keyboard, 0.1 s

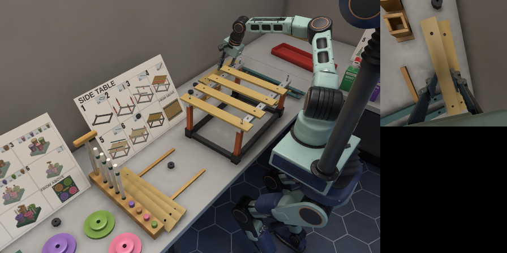R 180 848 1398, -21 96 18, -72 -27 64, 40. Base. Camera 880, 0 67 74, 100 0 0

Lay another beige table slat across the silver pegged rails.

> d2 r12 s2 x10
